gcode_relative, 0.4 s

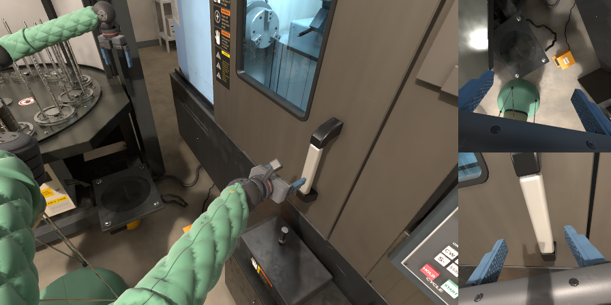R 375 -867 1058, 82 -51 -26, -53 -85 0, 80. L 807 -18 1146, 0 0 -100, 0 -100 0, 110. Camera -177 -834 1580, 74 20 -64, 27 -96 0

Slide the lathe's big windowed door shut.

T1 G91 G1 X0.0 Y1.3 Z1.6 A0.0 B0.0 C0.1 S80.4
T2 G91 G1 X-0.2 Y0.7 Z-0.6 A0.0 B0.0 C0.1 S110.0
